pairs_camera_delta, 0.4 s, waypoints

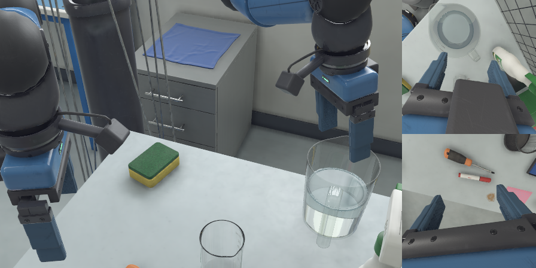R -173 99 555, 2 77 63, 9 63 -77, 94. L 212 3 682, 19 79 58, 30 52 -80, 76. Camera 1568, -2 -77 -63

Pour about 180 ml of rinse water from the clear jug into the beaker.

R: position x=+0 y=-1 z=+0 | L: position x=-20 y=+29 z=+8 rotation rx=-0.7 ry=+16.3 rz=-3.5 grip=-16
